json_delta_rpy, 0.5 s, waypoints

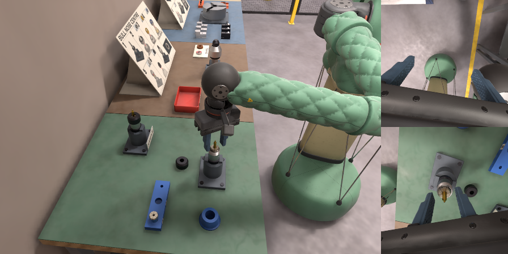R 759 -531 140, 0 0 -100, 70 -72 0, 40. L 636 78 279, 0 0 -100, 0 -100 0, 110. Camera 1250 -420 677, -68 -26 -69, -35 94 -1

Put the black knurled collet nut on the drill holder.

{"right": {"position": {"x": -6.5, "y": -11.3, "z": 19.1}, "rotation": {"roll": -0.1, "pitch": 0.2, "yaw": 0.0}, "grip": 0.46}, "left": {"position": {"x": 0.2, "y": -0.5, "z": -0.3}, "rotation": {"roll": 0.1, "pitch": 0.0, "yaw": 0.0}}}
